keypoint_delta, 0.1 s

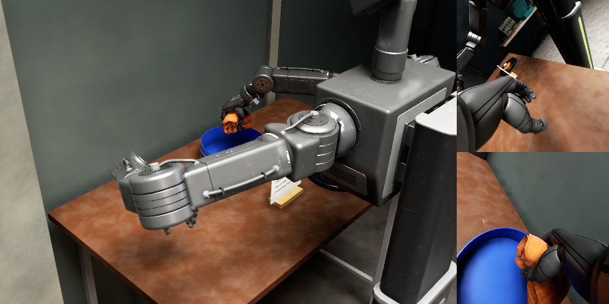R 23 838 1535, 0 100 0, -95 0 31, 19, tips 12 17 105, 18 49 106, 3 48 105, -11 43 103, -23 43 91. L -106 813 992, 0 100 0, -88 0 -48, 44, tips 13 -11 105, 17 -67 105, 3 -68 105, -11 -68 102, -24 -70 92. Base. Camera 952, 1 52 85, 100 -1 0

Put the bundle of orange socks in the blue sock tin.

R502536503485499505514499496t501506499i500497499m500500500r501498499l499500500 L500500500496500498504500502t500500500i500499500m500500501r500501500l500500500 B500500500
